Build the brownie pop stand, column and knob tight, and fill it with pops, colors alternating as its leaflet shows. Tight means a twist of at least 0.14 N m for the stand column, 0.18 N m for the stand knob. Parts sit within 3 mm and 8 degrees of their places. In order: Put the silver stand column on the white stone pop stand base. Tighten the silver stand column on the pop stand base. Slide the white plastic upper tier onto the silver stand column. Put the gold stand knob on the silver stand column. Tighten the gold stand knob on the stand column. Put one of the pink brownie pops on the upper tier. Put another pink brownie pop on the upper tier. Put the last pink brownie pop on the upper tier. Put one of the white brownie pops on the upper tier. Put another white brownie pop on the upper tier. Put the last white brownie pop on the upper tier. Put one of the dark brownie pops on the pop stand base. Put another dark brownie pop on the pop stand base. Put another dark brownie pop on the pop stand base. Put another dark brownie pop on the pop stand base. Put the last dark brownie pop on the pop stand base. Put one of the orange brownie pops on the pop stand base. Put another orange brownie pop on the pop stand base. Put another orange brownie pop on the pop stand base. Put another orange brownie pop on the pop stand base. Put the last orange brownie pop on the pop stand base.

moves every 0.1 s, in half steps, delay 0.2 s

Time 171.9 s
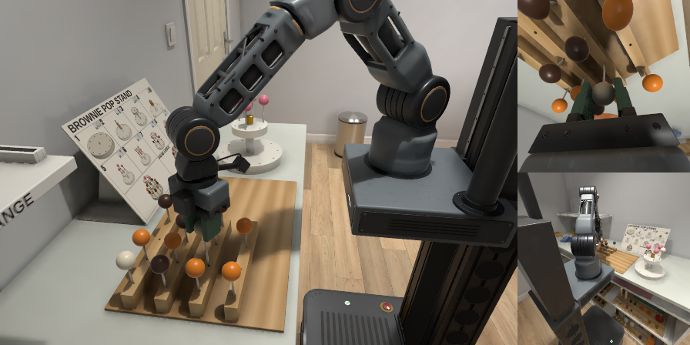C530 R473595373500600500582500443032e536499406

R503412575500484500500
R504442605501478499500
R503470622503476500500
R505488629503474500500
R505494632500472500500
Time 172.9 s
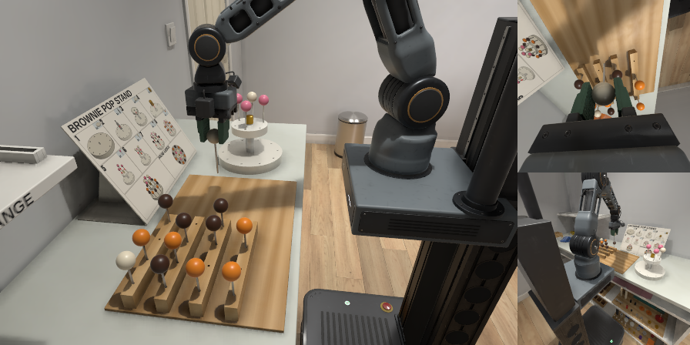C530 R475575427500600499598500480032e550485430

R505498632503474500500
R505498632501472499500
R505496632500472500500
R503496633501472501500
R506498633503472500500
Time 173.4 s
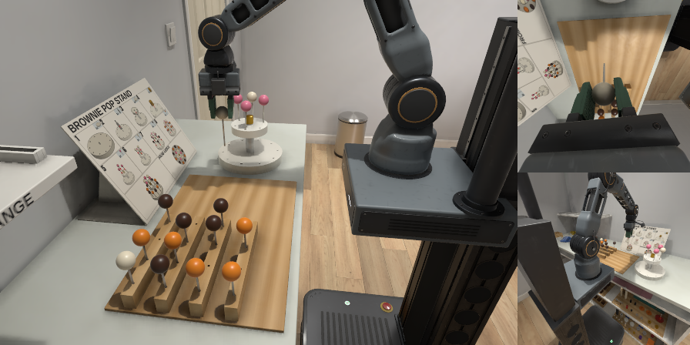C530 R476574461500600499600500504032e550486441

R505498632503472500500
R505498632501474499500
R503500625501476499500
R502506609503478500500
R502516571501484501500
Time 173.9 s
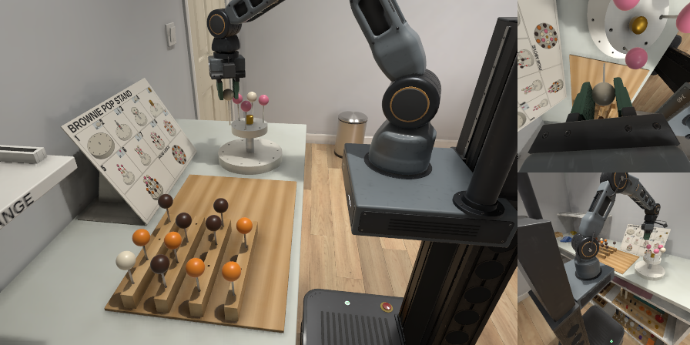C530 R478573494500600499596500527032e546491454

R501526533
R500522508
R499514501
R499506501
hold
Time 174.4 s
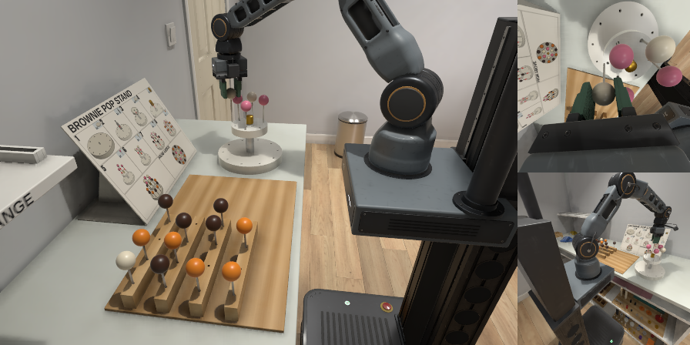C530 R478577504500600500594500534032e543495460

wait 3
R503500500
R506502500
R508504500497500500500
R507504499
R507504499
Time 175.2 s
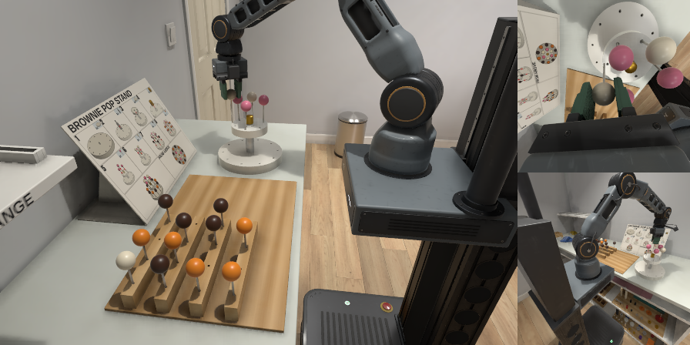C530 R479578504500600500594500534032e543495460

R506504500499500499500
R504504499
R503504500
R501506499
R500508500
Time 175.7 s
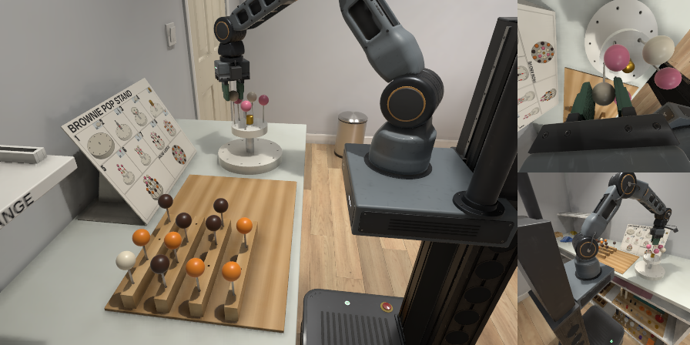C530 R480579504500600498594500534032e544495460

R500510500
R500510500
R500510500
R499510499
R499510499501500499500
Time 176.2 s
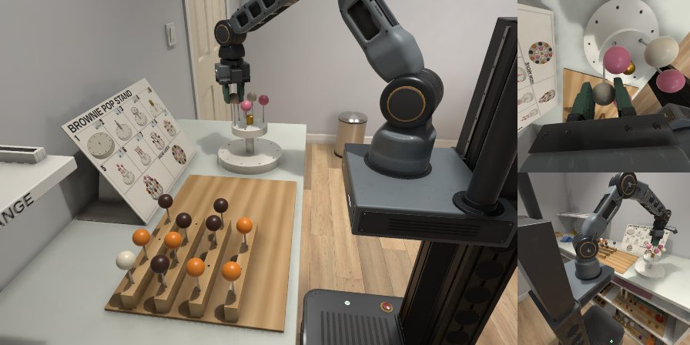C530 R480581504500600498594500534032e543495461

R499510496
R500510497503500500500
R499510499
R499506499
hold
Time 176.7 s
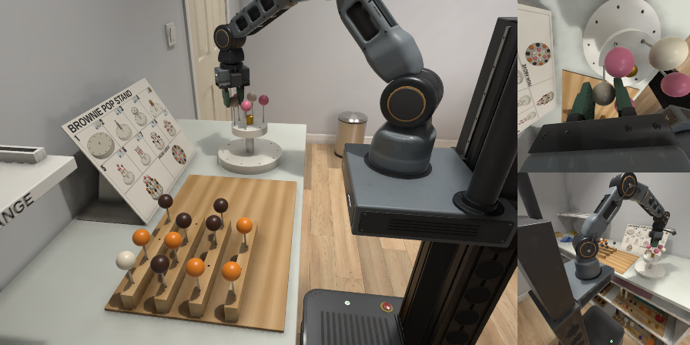C530 R480584503501600499594500534032e542496460

hold
R500500500500500500514
R500500500500500500510
hold
hold
hold
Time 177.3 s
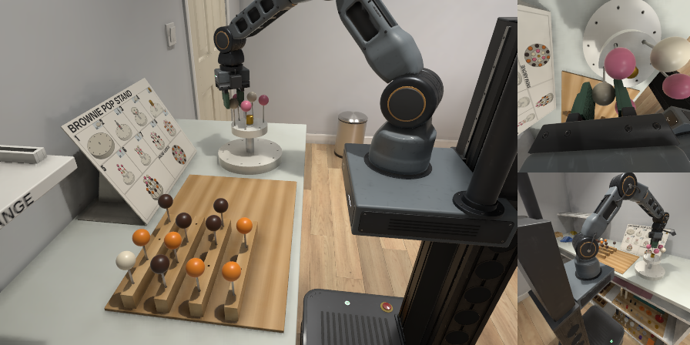C530 R480584503501600500594499534037e542496460

hold
R500498500
R500490500
R500478500499500501500
R500466500
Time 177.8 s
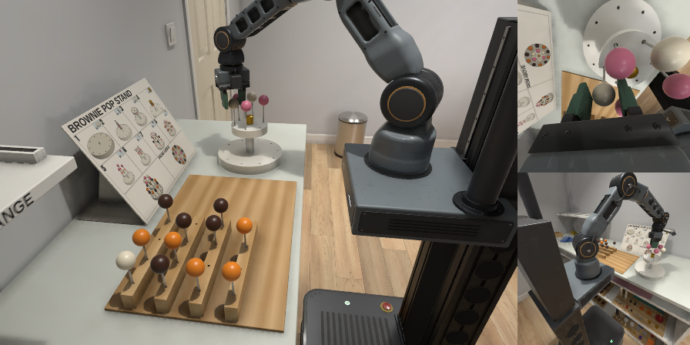C530 R480584503501600500594499534042e542496460

R499460496500498500500
R495458480500490500500
R487462457501478501500
R479486426501460501500
R471510400504446501500
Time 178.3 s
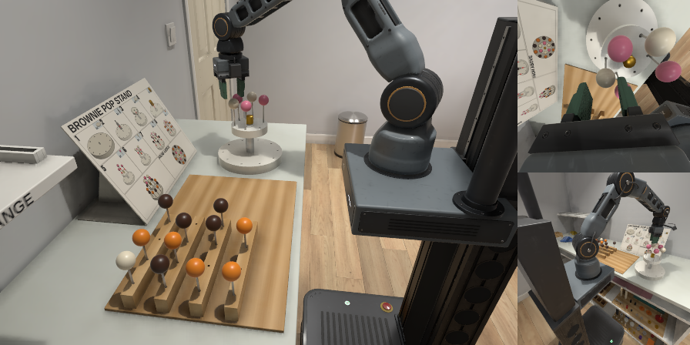C530 R479574499500600499591500541042e545492457

R465522386504440501500
R464522382503438503500
R464522382501436501500
R464524382501436501500
R464524382501438504500
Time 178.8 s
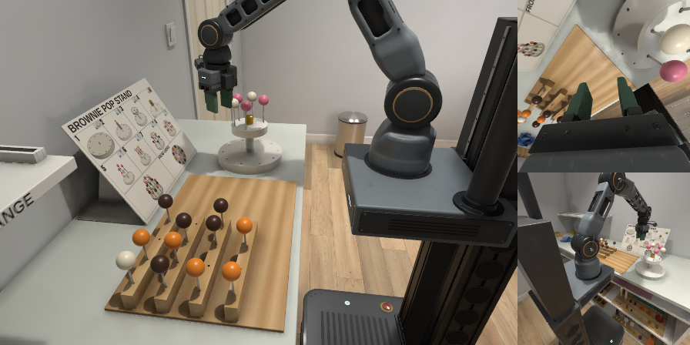C530 R470578470498600502558500582042e543490445

R467524382501438504500
R467522382500436503500
R464524382499436504500
R463524380499438504500
R465524381499438504500
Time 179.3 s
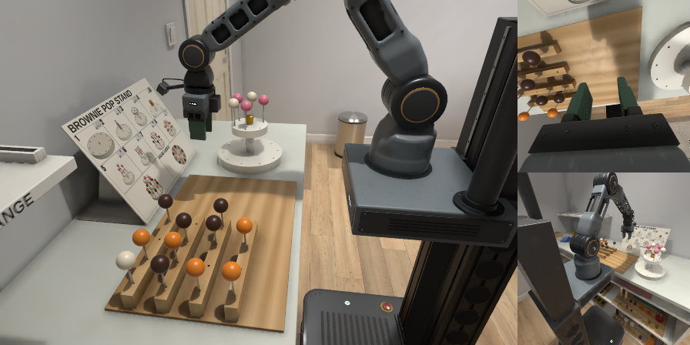C530 R461584440494600501504500600042e538493435

R465522381499436504500
R465522381499436504500
R465522381499438504500
R465522381497438503500
R464522382497438503500
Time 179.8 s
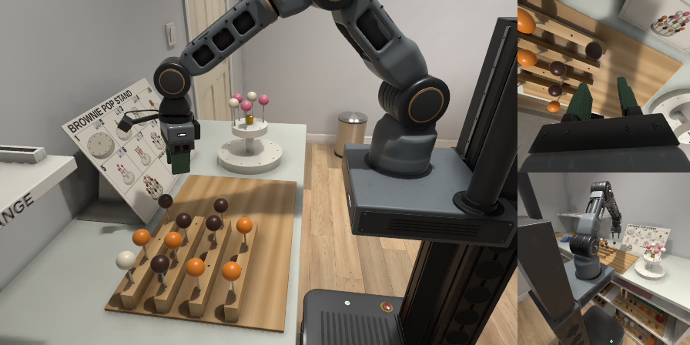C530 R452590409492600496449499586042e530500422

R464524382496436504500
R465524381496436504500
R467522382497438503500
R469520393496444501500
R473518409496452501500
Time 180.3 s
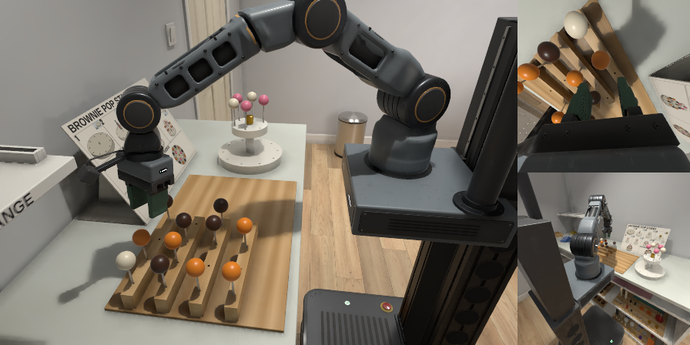C530 R443596378494599490411500545042e521516409

R480514436496466501500
R487508460499478501500
R493504481499490501500
R497502491499496501500
R499500496
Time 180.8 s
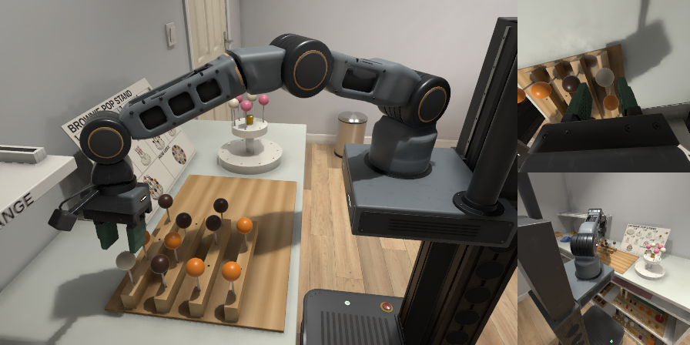C530 R439600362497599487402500518042e516532402

hold
hold
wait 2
R499522501
R499544501
R500554500
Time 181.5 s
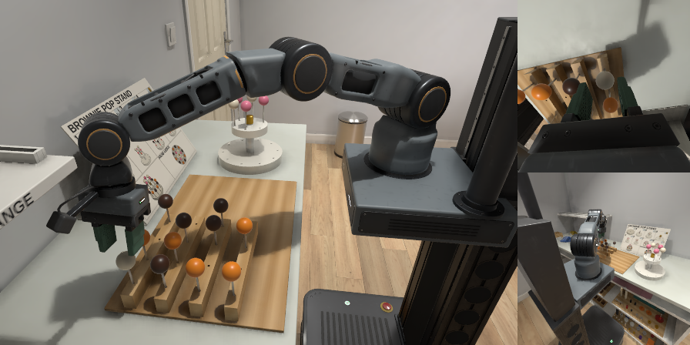C530 R439600362497599486402499517042e516533401

R500544500500498500488
R500526500
R499510501500500500500
hold
hold
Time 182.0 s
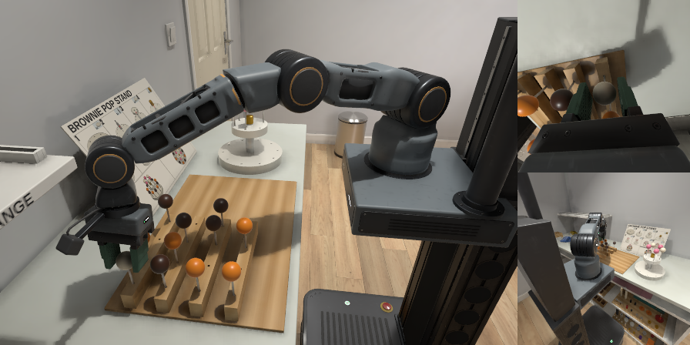C530 R438610362497599486401500517042e515538401

hold
R500498500500500500496
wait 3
R500498500
R500484500
R500468500
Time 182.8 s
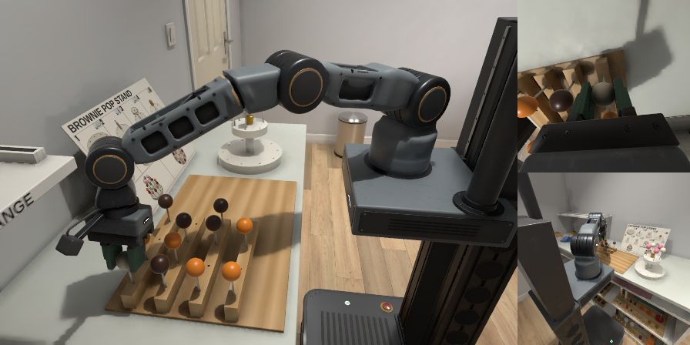C530 R438610362497599486401500517032e515538401

R500450500
R504438504
R521422519
R540414539
R557410559500502500500
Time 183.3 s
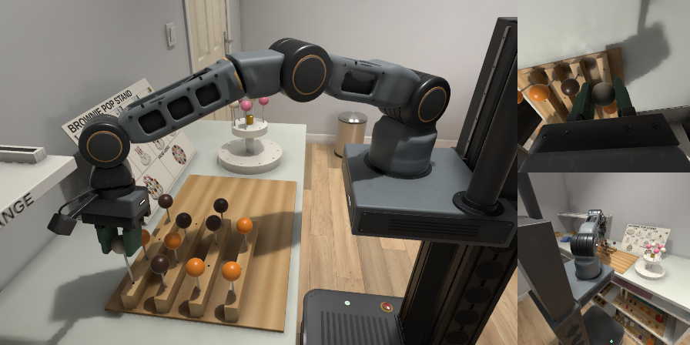C530 R440597363497599486401500517032e517528402

R567414572501504499500
R573428585501512499500
R576444593500522497500
R577468603500534497500
R577484609501542499500
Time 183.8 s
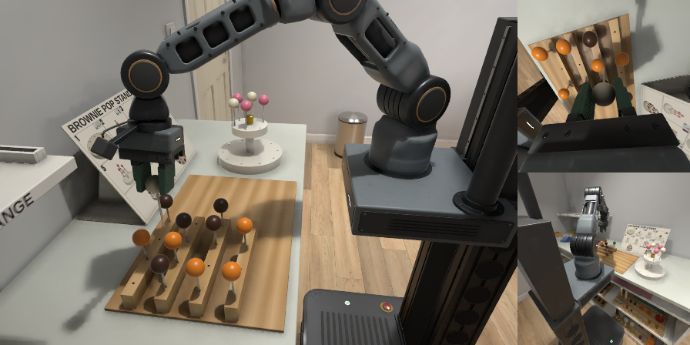C530 R457577382496599486403499525032e534498414

R579494610501546499500
R577496612501546499500
R579498613500548497500
R577498615500548497500
R576498613501548499500
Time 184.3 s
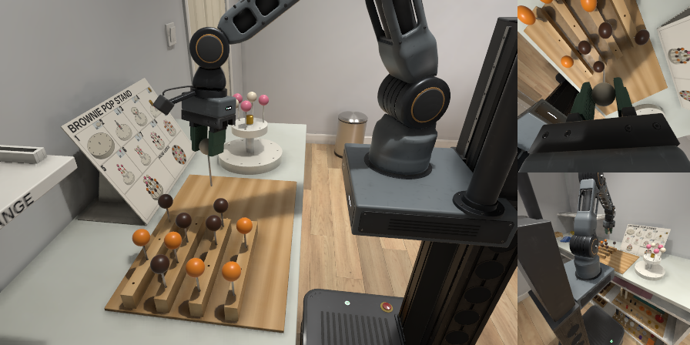C530 R477574410491599488421500561032e555483427

R574498615501548499500
R569498617501550499500
R560498623501550499500
R546498628501550499500
R534498634501552499500
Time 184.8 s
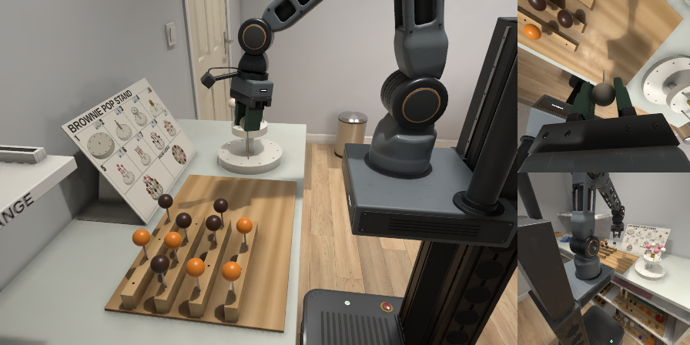C530 R495573440487599493454500589032e572478434

R519498638501552499500
R507498637501550499500
R495498639501550499500
R489498638503550500500
R488500631503546500500
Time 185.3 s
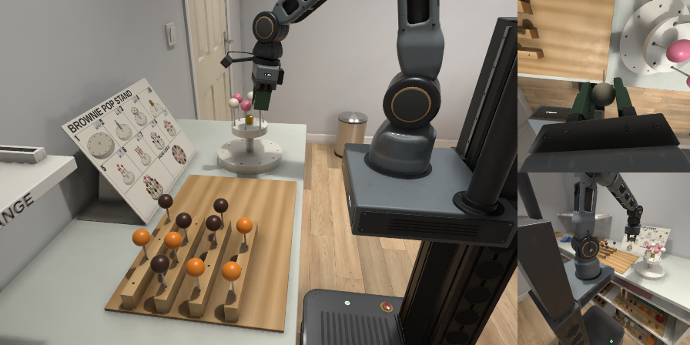C530 R500573474486599499497501600032e570479440

R491504614500540500500
R493516576500526500500
R495526538501512501500
R497522511503504500500
R499512504
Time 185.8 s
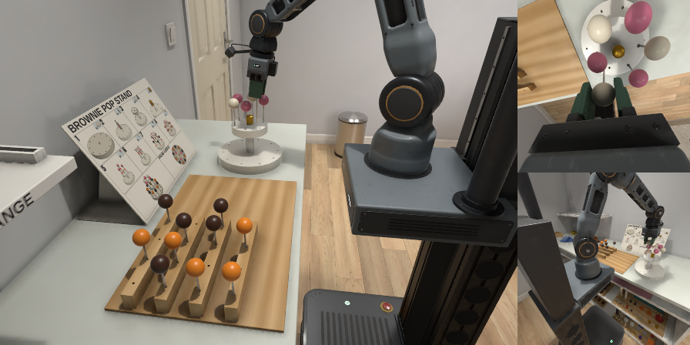C530 R498575497486599503524501597032e562483450

R500506503500502500500
hold
hold
hold
hold
R501502501
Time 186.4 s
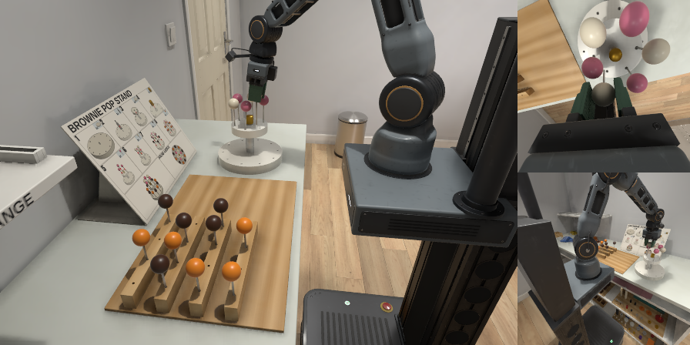C530 R498577498486599504526500597032e561483451

R507504502
R510504502501500499500
R508504503
R507506502
R504506501503500500500
R503506500
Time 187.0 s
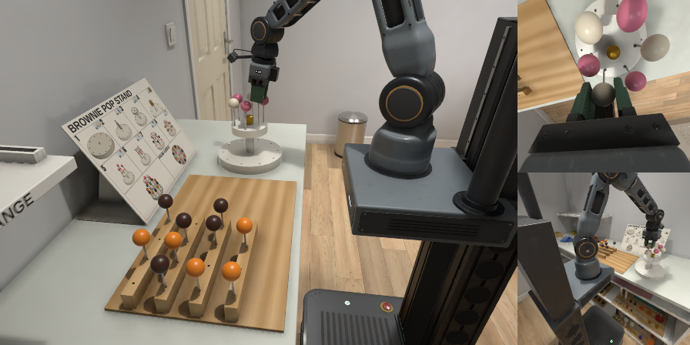C530 R500578498487599504526499597032e561483451

R501506499
R503510500
R501510501
R500510500
R500508500
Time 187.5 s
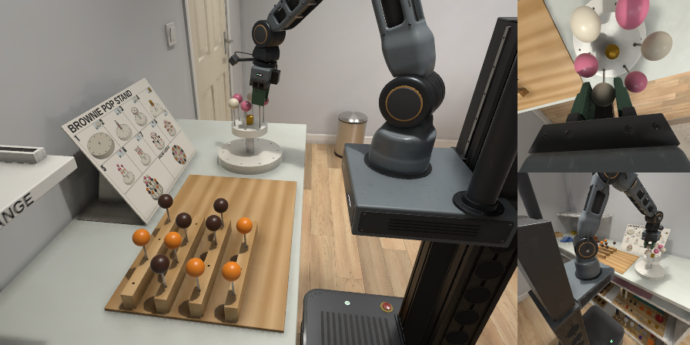C530 R500580498487599505526498597032e561483451

R500510500
R503510500
R503510500499500501500
R503510500500500503500
R503510500
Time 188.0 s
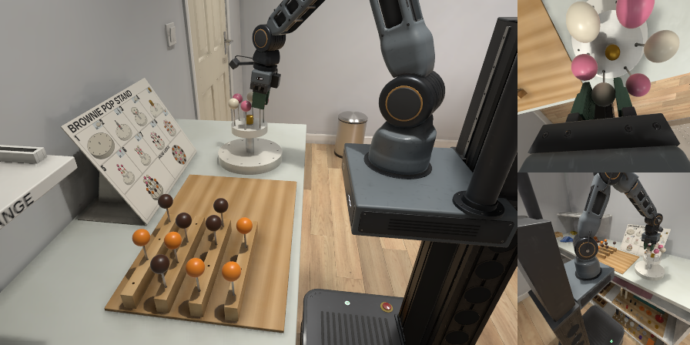C530 R501583498486599505526499597032e560484452

R503510500
R501508501
hold
R500500500
hold
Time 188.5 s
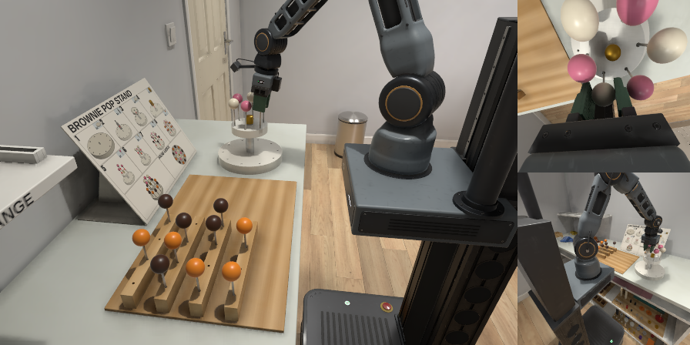C530 R501585498485599505526499597032e560484452

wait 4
R500500500500500500514
R501500501500500500510
hold
hold
hold
R499492499
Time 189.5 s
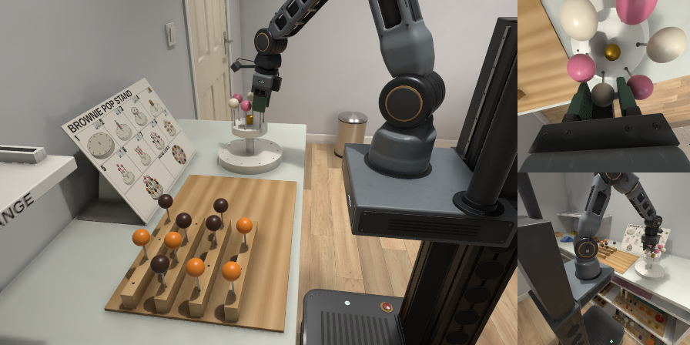C530 R501585498485599505526499597046e560484452

R499482499499500501500
R500470500
R501460499
R499442493
R495428480
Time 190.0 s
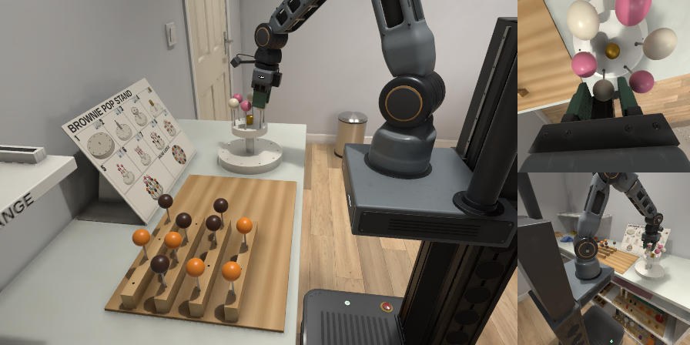C530 R501579498485599505526499597042e562482450

R487448446500500503500
R478488405500500506500
R473524379500500506500
R471538375500500506500
R473544376500500506500
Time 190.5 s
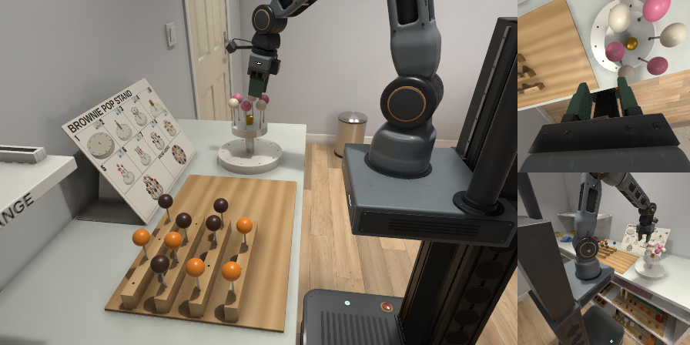C530 R497571481482598505526500597042e569479441

R473546376500500506500
R471548375500498506500
R471548375500498506500
R471548375500500506500
R471546375500500506500
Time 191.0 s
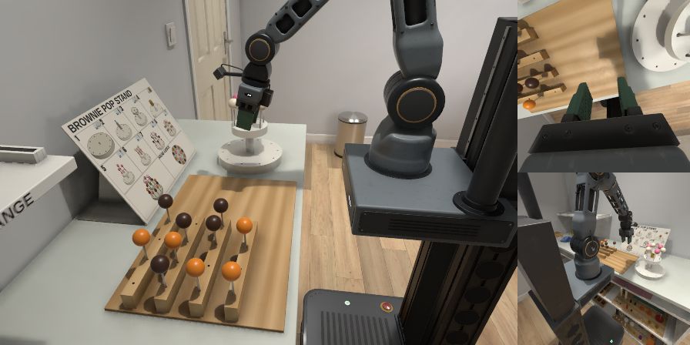C530 R490583449478597507526499597042e565480435

R471546375500500506500
R473546376500500506500
R473546379498500507500
R475544385498498507500
R480534411
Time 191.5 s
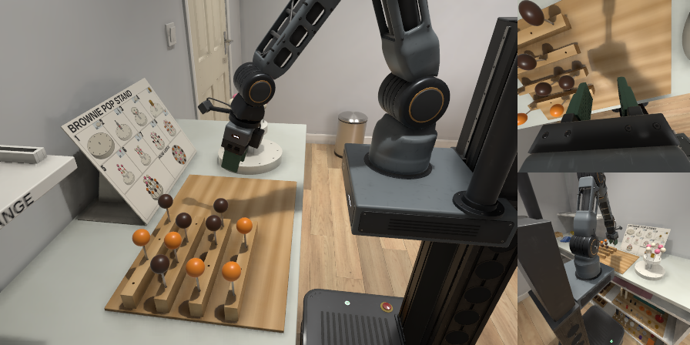C530 R482594418473596508526499597042e553484425

R487522440500500503500
R492512469
R496508484
R499504493
hold
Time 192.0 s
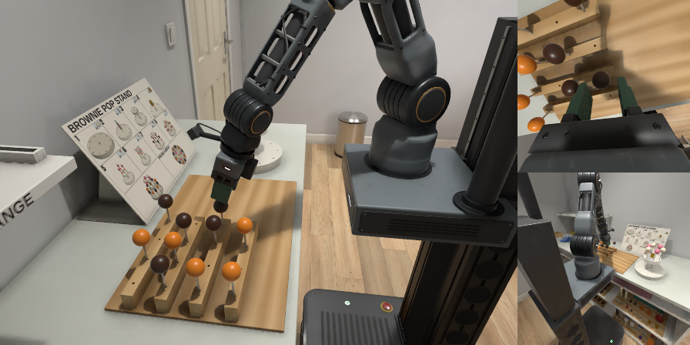C530 R479600403470595508526500597042e547488418

hold
hold
hold
R500520500
R500542497
R500550497
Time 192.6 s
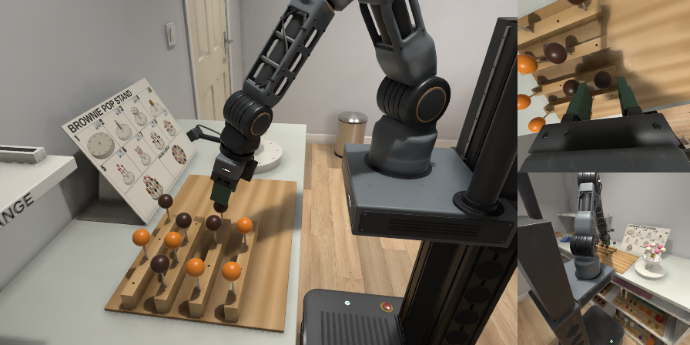C530 R479601403470595508526500597042e546489418

R499544499500500500487
R500526500
hold
hold
hold
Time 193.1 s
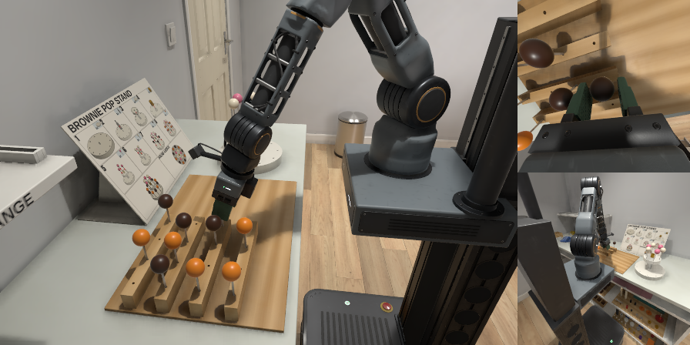C530 R479610403470595508526500597038e540493415

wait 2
R500500500500500500496
R500496500
R500484500
R501468501
R501452501
R499438504500498500500
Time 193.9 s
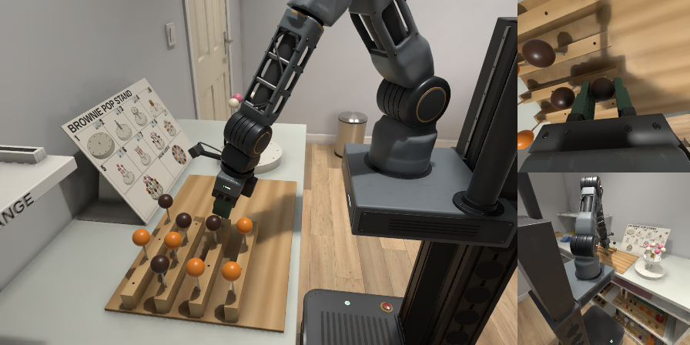C530 R479608403470595508526500597032e542491416

R492430524500490500500
R488432551500482500500
R477450583500470500500
R470468607501462501500
R467478618501456501500
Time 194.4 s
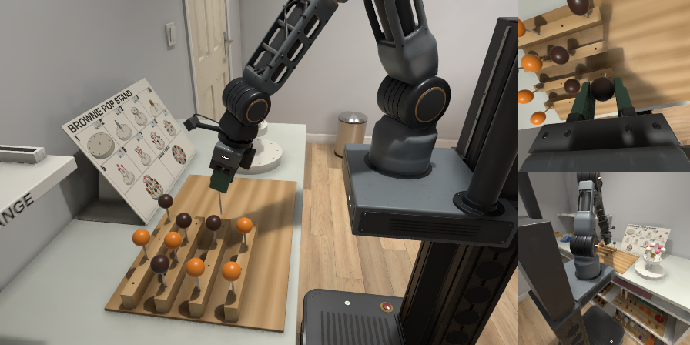C530 R477592409470595505517500599032e551485424

R468480620503454500500
R468480620503454500500
R468480620503454500500
R468480620501454501500
R468480620501454501500
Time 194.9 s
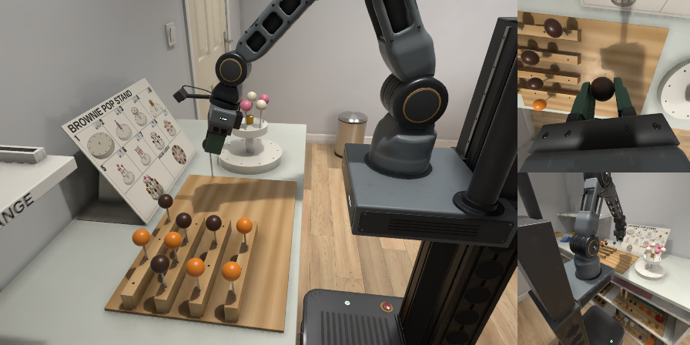C530 R469586440470595493478500598032e549486437

R470482618503456500500
R470480618503456500500
R475480618501454501500
R482480620500454500500
R496480620500452500500
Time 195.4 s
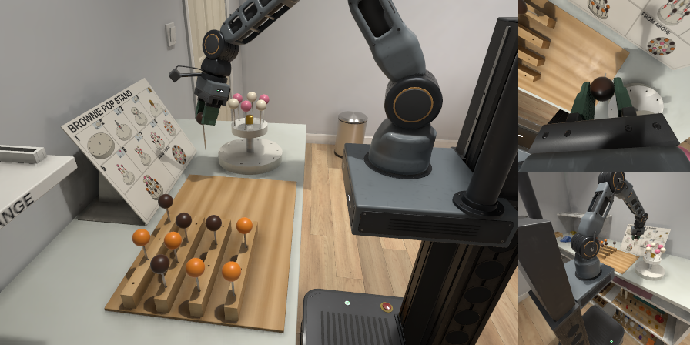C530 R461581471475595482441500581032e541493452

R512478619503452500500
R530478618503452500500
R545480615501454501500
R556482610500454500500
R565486604501454499500
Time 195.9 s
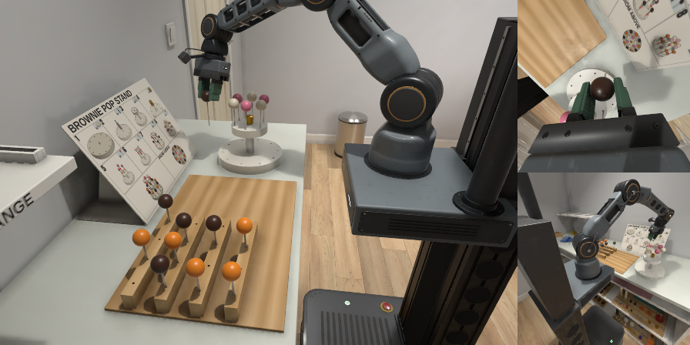C530 R464575502485595473413500549032e537505468

R566508597501458499500
R561536589500462500500
R543568564500472500500
R523590539501484499500
R510600516
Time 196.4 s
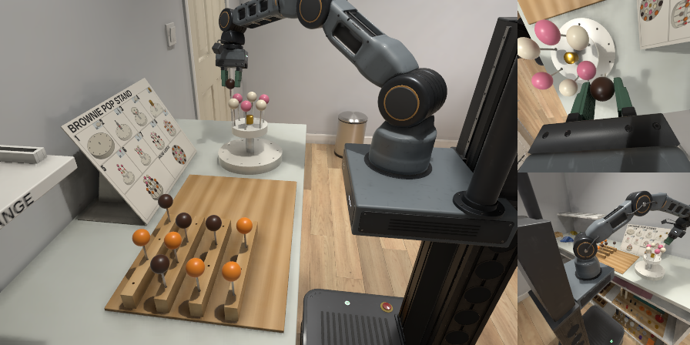C530 R480578527496595469401500513032e538517482

R503596506501498501500
R500572500
R500546500
R500524500
R500514500
